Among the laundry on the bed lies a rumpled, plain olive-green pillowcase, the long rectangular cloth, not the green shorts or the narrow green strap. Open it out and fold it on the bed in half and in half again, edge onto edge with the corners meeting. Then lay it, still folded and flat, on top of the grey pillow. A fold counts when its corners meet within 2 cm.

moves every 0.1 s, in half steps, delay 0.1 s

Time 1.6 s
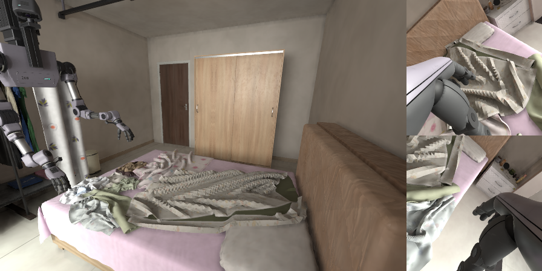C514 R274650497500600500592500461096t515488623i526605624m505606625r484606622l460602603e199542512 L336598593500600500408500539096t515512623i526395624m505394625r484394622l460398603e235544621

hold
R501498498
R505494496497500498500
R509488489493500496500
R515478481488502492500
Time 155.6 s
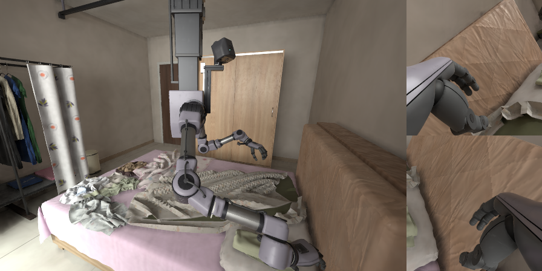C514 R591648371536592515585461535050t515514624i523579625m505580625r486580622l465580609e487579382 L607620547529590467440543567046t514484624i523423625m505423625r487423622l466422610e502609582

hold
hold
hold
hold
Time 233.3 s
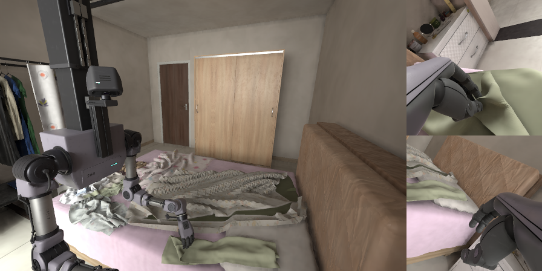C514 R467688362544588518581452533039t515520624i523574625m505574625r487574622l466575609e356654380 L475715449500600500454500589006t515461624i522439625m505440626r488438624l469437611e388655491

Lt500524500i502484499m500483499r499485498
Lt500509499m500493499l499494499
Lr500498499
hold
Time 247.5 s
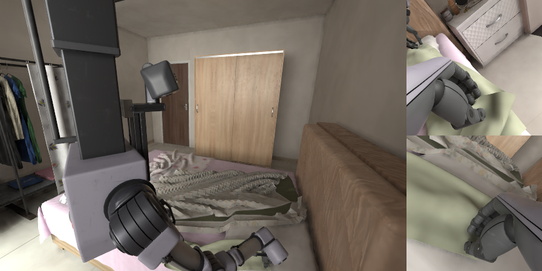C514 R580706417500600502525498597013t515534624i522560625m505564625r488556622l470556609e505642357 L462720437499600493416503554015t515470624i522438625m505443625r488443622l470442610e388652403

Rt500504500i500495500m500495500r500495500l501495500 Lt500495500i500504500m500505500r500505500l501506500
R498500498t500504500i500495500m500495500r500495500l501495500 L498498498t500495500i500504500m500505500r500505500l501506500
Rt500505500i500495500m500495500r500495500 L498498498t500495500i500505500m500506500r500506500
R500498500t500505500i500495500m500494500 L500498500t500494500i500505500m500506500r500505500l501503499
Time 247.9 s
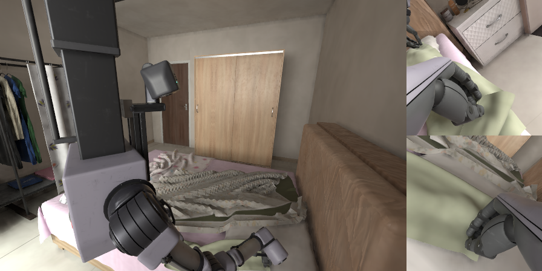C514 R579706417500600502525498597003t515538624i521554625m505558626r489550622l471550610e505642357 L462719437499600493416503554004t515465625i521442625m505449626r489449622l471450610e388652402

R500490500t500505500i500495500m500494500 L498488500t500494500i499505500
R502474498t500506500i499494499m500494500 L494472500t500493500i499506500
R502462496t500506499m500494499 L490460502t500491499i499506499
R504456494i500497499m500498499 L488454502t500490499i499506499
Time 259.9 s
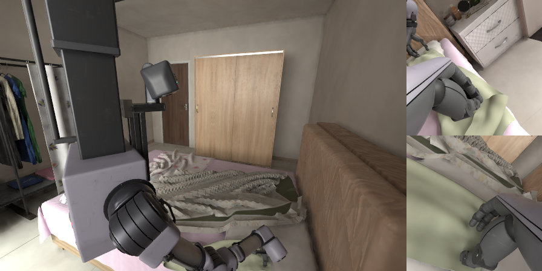C514 R580706422501600507522493597045t515516625i523576625m505577625r486578622l466578610e507640360 L454708439500600493416504554000t514454622i521449625m505451624r489449622l471448609e377650405

R496510496506500500500
R498510498504500500500
hold
Rm500502501
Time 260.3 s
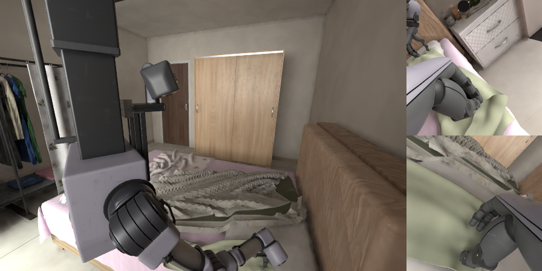C514 R580706422503599511522489597046t515516624i523577625m505577625r486578622l466578610e506641358 L454708439500600493416504554000t514454622i521449625m505451624r489449622l471448609e377650405

hold
Ri500503500
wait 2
Rt500502500i500499500m500499500r500498500l500499500
Rt500505500i500496500m500495500r500495500l501496500
Ri500496500
Rt500505500i500496500m500495500r500495500l501496500
R496508498t500505500i500496500m500495500r500495500l501496500
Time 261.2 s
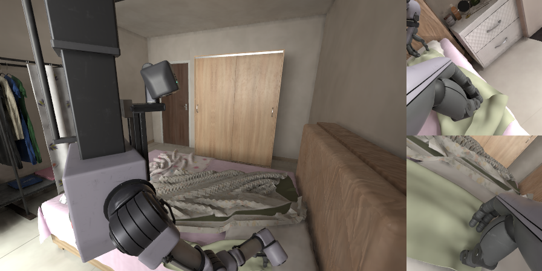C514 R580706422503599511522489597041t515518625i523575625m505574625r487573622l466574610e506641358 L454708439500600493416504554000t514454622i521449625m505451624r489449622l471448609e377650405

Rt500506500i500496500m500495500r500495500l501496500
Ri500496500m500495500r500495500l501496500
R496510498t500507499i500496500m500495500r500495500l501495500
Rt500507499i500496500m500495500r500495500l501495500
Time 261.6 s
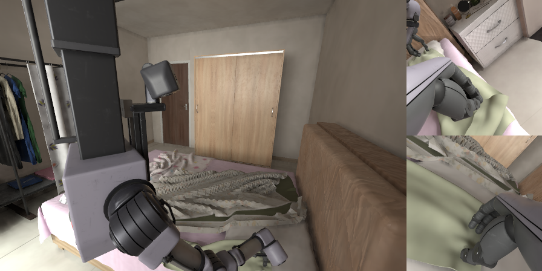C514 R580706422503599511522489597034t515521625i523571625m505569625r487567622l467569610e506641358 L454708439500600493416504554000t514454622i521449625m505451624r489449622l471448609e377650405

Ri500495500m500496500r500495500l501494500
Rt500506500i500495500m500495500r500495500l501494500
Ri499495500r500495500l501494500
Rt500506500i499494500m500496500r500495500l501494500
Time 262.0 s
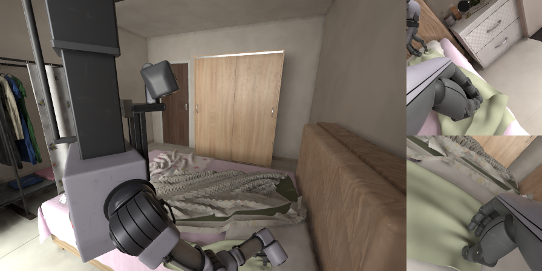C514 R580706422503599511522489597025t515525625i522567626m505564625r488561622l469561610e506641358 L454708439500600493416504554000t514454622i521449625m505451624r489449622l471448609e377650405

Rt500507499i499494499m500495500r500495500l501494500
Rt500508499i499494499r500495500l501494500
Rt500502499i499495500m500495500r500495500l501493499
Rm500495500r500495500l501494499
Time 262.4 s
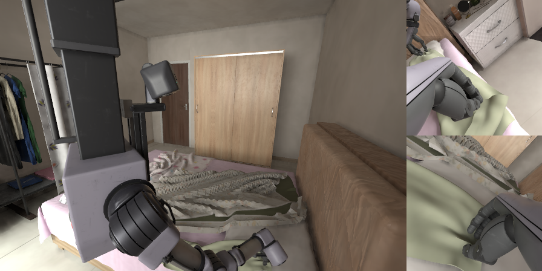C514 R580706422503599511522489597018t515527625i522560625m505560625r489555622l470555610e506641358 L454708439500600493416504554000t514454622i521449625m505451624r489449622l471448609e377650405

Ri500496500m500495500r500495500l501496500
R498502500t500502500i499495500m500494500r500495500
R498504498i500495500m500494500
R496508498i499494500m500494500
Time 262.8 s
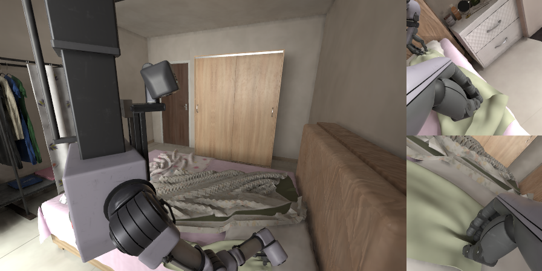C514 R580706422503599511522489597014t515527624i521556626m505555626r489549622l472549610e506641358 L454708439500600493416504554000t514454622i521449625m505451624r489449622l471448609e377650405

Ri499494499m500493499
R494506496t500506500i500496499m500497499
Rt502520495i499492497m500494497
R496504496t503531489i499487494m500491495
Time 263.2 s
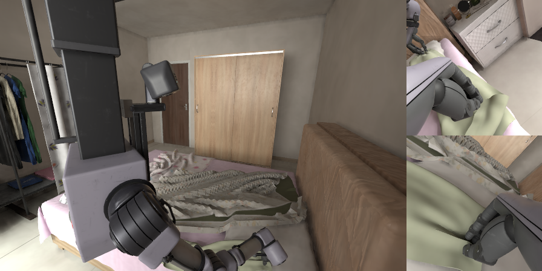C514 R580706422503599511522489597007t515528625i521549625m505550626r489547622l472549610e506641358 L455708439500600493416504554000t514454622i521449625m505451624r489449622l471448609e377650405

Rt504534484i499484492m500489494
hold
Ri499484492
R500498498i499483492
R500484496t504533485m500488495
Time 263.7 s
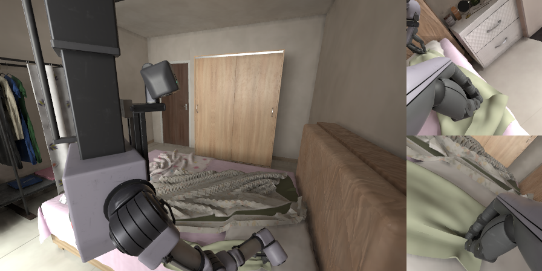C514 R580706422503599511522489597000t515535624i520547624m505550625r489547622l472549610e506641358 L454708439500600493416504554000t514454622i521449625m505451624r489449622l471448609e377650405

R502466494
R504454492t505534485i499483491
R506458492m500487493
R504476496t506532485
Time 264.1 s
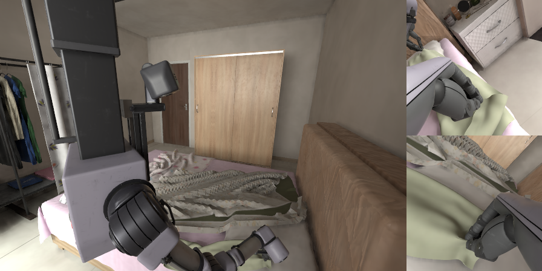C514 R580700420503599511522489597000t513537623i520546624m505550627r489547622l472549610e505642356 L454708439500600493416504554000t514454622i521449625m505451624r489449622l471448609e377650405

hold
hold
hold
hold
hold
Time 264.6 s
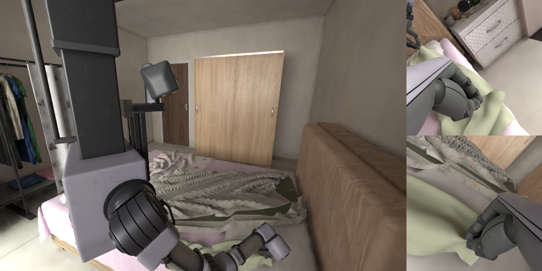C514 R580697420502599511522489597000t513538623i520547625m505550627r489547622l472549610e505642356 L454708439500600493416504554000t514454622i521449625m505451624r489449622l471448609e377650405

R516488498502506500500 L502496502498500498500t504480490i499515493m500505497r500499500l500499500
R530476495502510500500 L504492504498500496500t503489496i499508496m500502499
R536470493502512500500 L508492506498500494500t502505501i501494500m500494500r499494500l499495500
R538470493502512498500 L510492506498500494500t501506503i500497500m500495501r500497500l499497500
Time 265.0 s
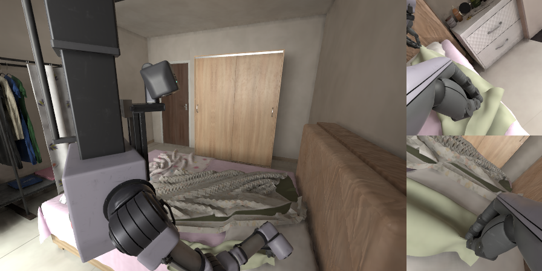C514 R584694419503599511527488596000t513538623i520547625m505550627r489547622l472549610e507642355 L455707439502600492416506554000t514454622i521448625m505450625r489448622l471447609e376650406

R538474493502512498500 L510490506496500496500t500509503i500495500m500493501r500495500l499495500
R540478493502514498500 L512488506496500496500t500511502i501494500m500492501r499494500l499494500
R544482493502514498500 L514488506498500494500t500511500i501491500m500490500r499491500
R546486493502512498500 L516486506498500494500t500511500i501490500m500489500r499491500l499493500
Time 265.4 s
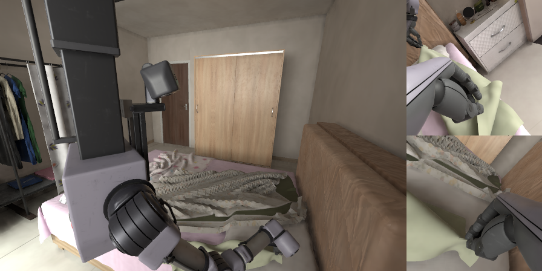C514 R593688418505599513536486592000t513538623i520547625m505550627r489547622l472549610e511639355 L457705440506599490416510554009t515465625i522441625m505441625r488440621l469440609e376650409

R544490491502510498500 L518486508t500511500i501489500m500489500r499490500l498492500
R544494491502510500500 L518486510498500498500t500511500i501489500m500489500r499490500l498491500
R544494493502512500500 L520484508496500496500t500509500i501491500m500492500r499491500l498490500
R540496495502510498500 L518484508l498492500
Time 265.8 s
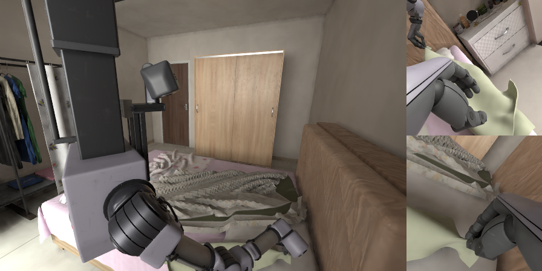C514 R603686416506599514543485589000t513538623i520548625m505550627r489547622l472549610e517635356 L461702442508599488417513554037t515479625i523427625m505427625r487428621l467430609e377651412

R522498496500506498500 Li500498500
L502498500
Ll500499500
hold
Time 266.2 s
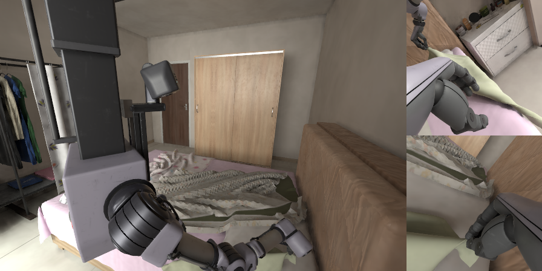C514 R607686416507599514546484587000t513538623i520548625m505550627r489547622l472549610e520632356 L463700443509599487417515554044t515482625i523424625m505424625r487424621l466424609e378652413

L500500502500500498500
R502500500
L500500500
hold
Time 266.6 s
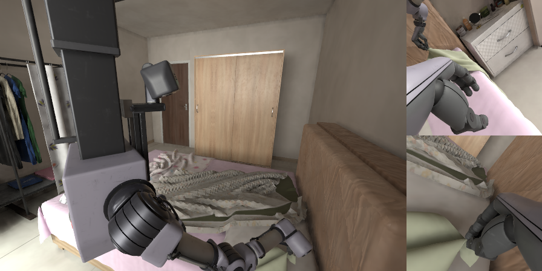C514 R607686416507599514546484587000t513538623i520548625m505550627r489547622l472549610e520632356 L463700443510599487417515554044t515483625i523424625m505424625r487424621l466423609e378652414

hold
hold
hold
hold
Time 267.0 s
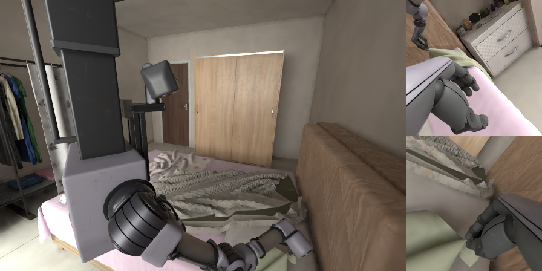C514 R607686415507599514546484587000t513538623i520548625m505550627r489547622l472549610e520632356 L463700443510599487417515554044t515483625i523424625m505424625r487424621l466423609e378652414

hold
hold
hold
hold
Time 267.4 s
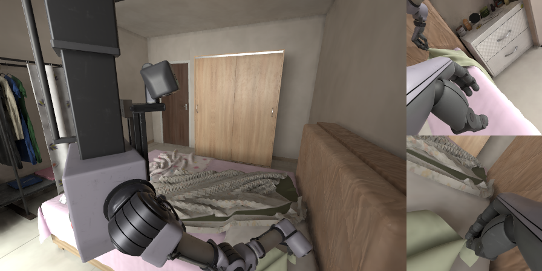C514 R607686415507599514546484587000t513538623i520548625m505550627r489547622l472549610e520632356 L463700443510599487417515554044t515483625i523424625m505424625r487424621l466423609e378652414

hold
hold
R500496500 L500496500
R500490500e500490500 L500490500e502492500
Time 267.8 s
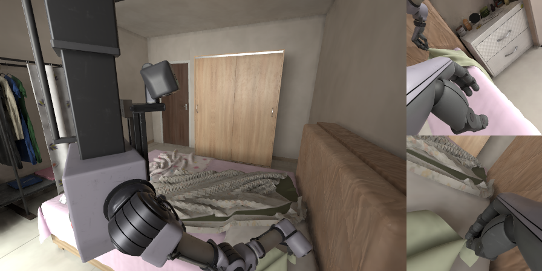C514 R607686415507599514546484587000t513538623i520548625m505550627r489547622l472549610e520632356 L463700443510599487417515554044t515483625i523424625m505424625r487424621l466423609e378652414

R500484500e500482500 L500484500e502482500
R502478500e502474500 L500478500e502476500
R500472500e500470500 L502472500e502470502
R500464500e500462500 L500464500e502464502
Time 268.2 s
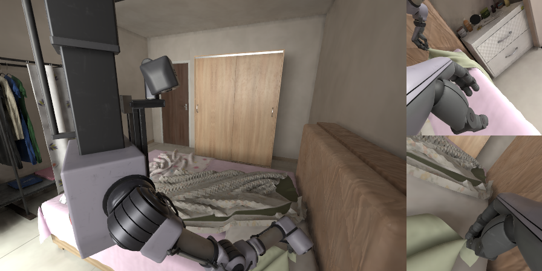C514 R607682415507599514546484587000t513538623i520548625m505550627r489547622l472549610e520629356 L463696443510599487417515554044t515483625i523424625m505424625r487424621l466423609e378649414

R500456502e500458500 L500458500e500458502
R500452502e500458500 L500454500e500458502
R500446500e500458498 L500446500e500458502
R500450500e500458498 L500450500e500458502
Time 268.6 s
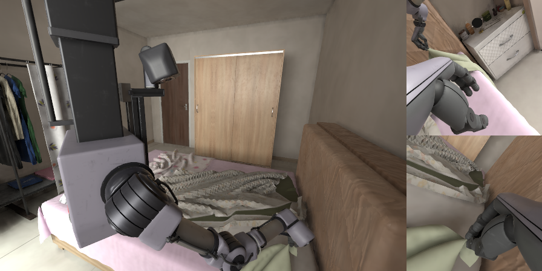C514 R607672416507599514546484587000t513538623i520548625m505550627r489547622l472549610e520620356 L463686443510599487417516554044t515483625i523424625m505424625r487424621l466423609e378640414

R502458500e500458500 L500460500e502460502
R500458500e500458500 L500458500e502460502
R500458500e500460500 L502458502e502460502
R500460500e500458500 L502460502e502460502
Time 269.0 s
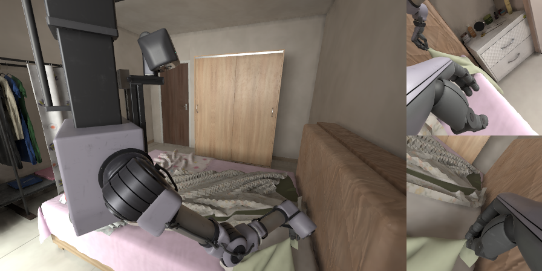C514 R607662416507599514546484587000t513538623i520548625m505550627r489547622l472549610e520611356 L463676443510599487417515554044t515483625i523424625m505424625r487424621l466423609e378631414

R502460500e502456500 L500460500e502458500
R502456500e502456500 L500456500e500458500
R500458500e500458500 L500458500e500458500
R500456500e500458500 L500458500e502458500
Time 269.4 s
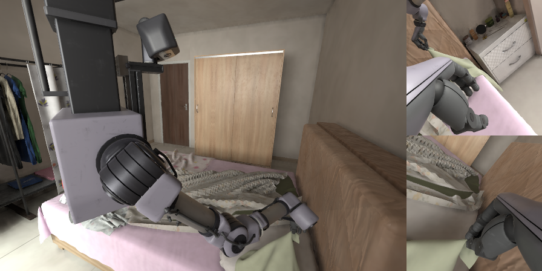C514 R607653415507599514546484587000t513538623i520548625m505550627r489547622l472549610e520602356 L463667443510599487417515554044t515483625i523424625m505424625r487424621l466423609e378622414

R500458500e500458500 L500460500e502458500
R500456500e500458500 L500456500e500458500
R500458500e500458500 L500458500e500458500
R500458500e500458500 L500460500e502458500
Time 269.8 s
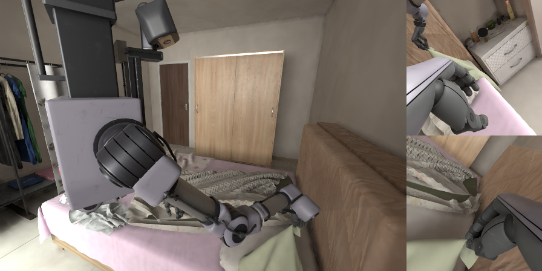C514 R607644415507599514546484587000t513538623i520548625m505550627r489547622l472549610e520593356 L463658443510599487417515554044t515483625i523424625m505424625r487424621l466423609e378613414

R500460500e500458500 L500460500e502458500
R500456500e500458500 L500456500e502458500
R500458502e500458500 L500458500e502458500
R500458502e502456500 L500460500e502458500
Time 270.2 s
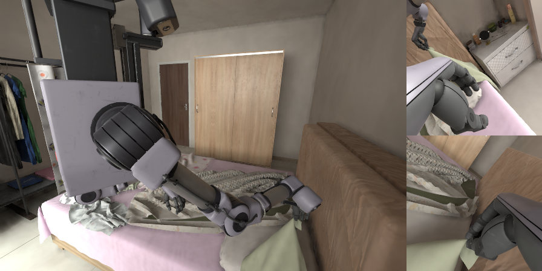C514 R607635415508599514546484587000t513538623i520548625m505550627r489547622l472549610e520584356 L463649443510599487417515554044t515483625i523424625m505424625r487424621l466423609e378604414

R500456500e502456500 L500456500e502458500
R502456500e500456500 L500456500e502458502
R502460500e500458500 L500460500e502460502
R500458500e500460500 L500460500e502460500
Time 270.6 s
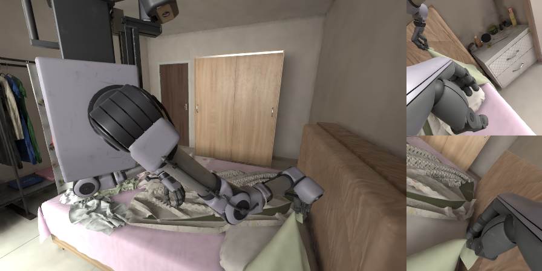C514 R607625416507599514546484587000t513538623i520548625m505550627r489547622l472549610e520573356 L463639443510599487417515554044t515483625i523424625m505424625r487424621l466423609e378593414

R500460500e500460498 L500460500e502460500
R500458500e500458498 L500458500e502458500
R500458500e500460500 L500460500e502460502
R500460500e500460500 L500462500e502460502
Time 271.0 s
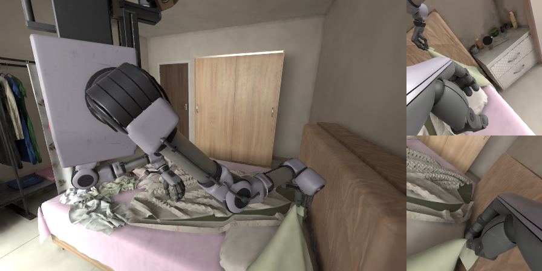C514 R607617416508599514546484587000t513538623i520548625m505550627r489547622l472549610e520566356 L463631443510599487417515554044t515483625i523424625m505424625r487424621l466423609e378586414

R500458500e500458500 L500458500e502458502
R500458500e500458500 L500458500e502458500
R500458500e500458500 L500456500e502458500
R500460500e500458500 L500460500e502460500
